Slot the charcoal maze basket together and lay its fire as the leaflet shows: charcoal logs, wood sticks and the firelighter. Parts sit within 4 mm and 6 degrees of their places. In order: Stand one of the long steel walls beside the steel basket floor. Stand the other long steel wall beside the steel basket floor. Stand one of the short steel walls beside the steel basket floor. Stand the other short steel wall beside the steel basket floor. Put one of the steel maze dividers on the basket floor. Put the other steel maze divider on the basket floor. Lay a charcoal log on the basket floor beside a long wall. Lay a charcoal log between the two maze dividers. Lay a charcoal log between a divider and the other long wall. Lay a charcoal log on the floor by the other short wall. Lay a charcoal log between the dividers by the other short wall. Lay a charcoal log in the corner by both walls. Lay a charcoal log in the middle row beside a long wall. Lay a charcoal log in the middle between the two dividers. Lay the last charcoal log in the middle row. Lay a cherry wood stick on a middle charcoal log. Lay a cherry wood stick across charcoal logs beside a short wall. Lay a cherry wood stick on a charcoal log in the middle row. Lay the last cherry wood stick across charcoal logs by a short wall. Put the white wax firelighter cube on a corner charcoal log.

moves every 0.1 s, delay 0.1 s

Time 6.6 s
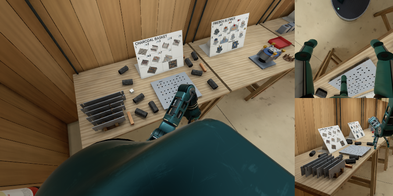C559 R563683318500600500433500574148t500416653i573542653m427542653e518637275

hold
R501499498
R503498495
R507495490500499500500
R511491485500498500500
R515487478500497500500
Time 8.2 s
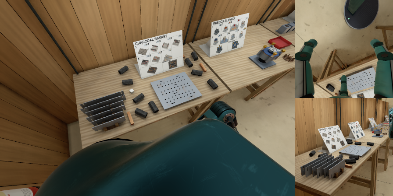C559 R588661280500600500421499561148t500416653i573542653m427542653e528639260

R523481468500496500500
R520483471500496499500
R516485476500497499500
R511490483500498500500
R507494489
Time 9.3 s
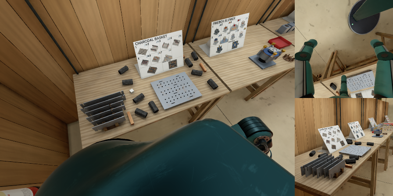C559 R599652264500600501417499556148t500416653i573542653m427542653e536636255

B500500513
B500500520
R499500501500499500500 B500500526
B500500532
B500500539
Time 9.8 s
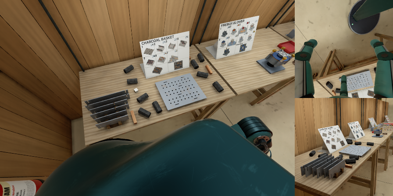C559 R599652265500600501417499556148t500416653i573542653m427542653e536636255

B500500545
B500500550
B500500555
B500500560
B500500564
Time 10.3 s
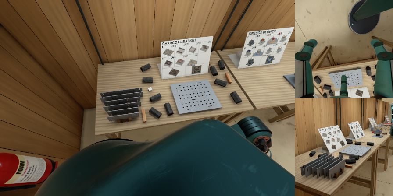C559 R598652265500600501417499556148t500416653i573542653m427542653e536636255

B500500569
R499499501 B500500573
B500500577
B500500580
R500500500 B500500583
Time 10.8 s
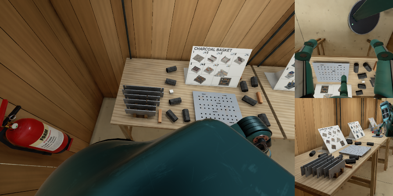C559 R598652265500600501417499556148t500416653i573542653m427542653e536636255

B500500585
B500500586
B500500587
B500500589
B500500590
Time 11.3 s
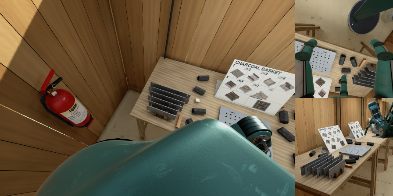C559 R598652265500600500417499556148t500416653i573542653m427542653e536636255

B500500589
B500500588
B500500587
B500500585
B500500583
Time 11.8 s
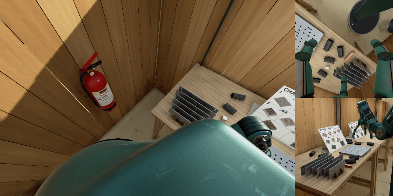C559 R598652265500600500417500556148t500416653i573542653m427542653e536636255

B500500580
B500500578
B500500574
B500500570
B500500566
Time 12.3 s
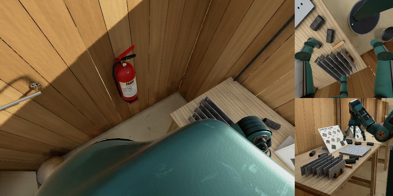C559 R598652265500600500417500556148t500416653i573542653m427542653e536636255

B500500561
R500500499 B500500556
B500500550
B500500545
B500500539
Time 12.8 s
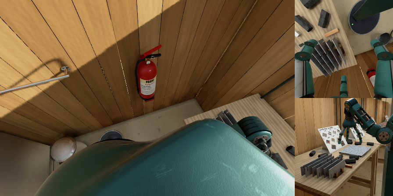C559 R598652265500600501417500556148t500416653i573542653m427542653e536636255

B500500534
B500500527
B500500521
B500500514
R501500499 B500500507
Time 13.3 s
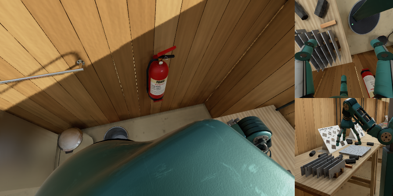C559 R598652265500600501417500556148t500416653i573542653m427542653e536636255

B497500502
B488500500
B475500499
R502500497500500500500 B461500499
B450500499
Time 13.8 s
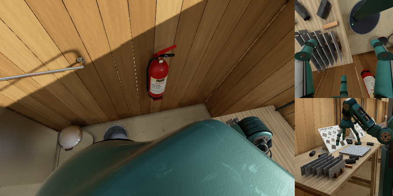C559 R599652264500600500417500556148t500416653i573542653m427542653e538636253

B442500500
B437500500
B435500500
B435500499
B439500499
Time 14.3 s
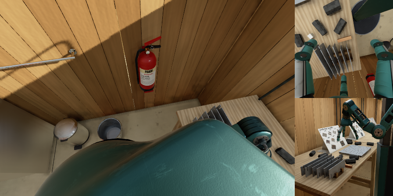C559 R599652264500600500417500556148t500416653i573542653m427542653e536636255

B447500499
B457500500
B468500500
B482500500
hold
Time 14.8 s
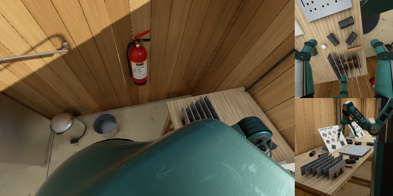C559 R598652265500600501417499556148t500416653i573542653m427542653e535636257

B499500500
hold
B498500500
B496500500
B495500500
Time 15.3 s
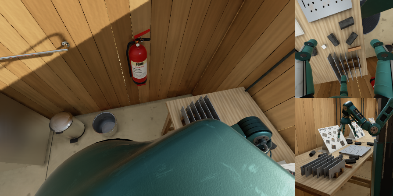C559 R599652264500600500417500556148t500416653i573542653m427542653e537636255

B494500500
B494500500
B493500500
B492500500
B491500500
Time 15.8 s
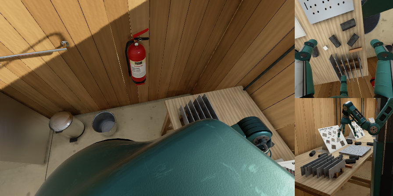C559 R599652264500600500417500556148t500416653i573542653m427542653e537636255

B491500500
B491500500
B490500500
B489500500
B489500500
